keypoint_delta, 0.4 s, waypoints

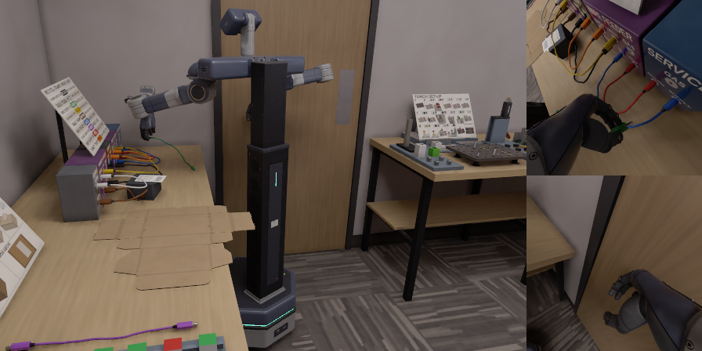R -57 494 2282, -17 98 -13, -61 0 79, 29, tips 15 25 124, 24 69 125, 6 69 125, -10 40 66, -21 40 59. L -610 543 2020, -7 91 42, -7 -42 90, 9, tips 14 -33 125, 23 -56 125, 6 -58 126, -10 -43 56, -22 -42 50. Base. Camera 667, 1 35 94, 100 -2 0

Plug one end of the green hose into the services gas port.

R500500500503500496498500504t500500500i500500500m500500500r500500500l500500500 L448500487484503488487495506t504478492i498512495m500510495r500501501l501501501 B500500500
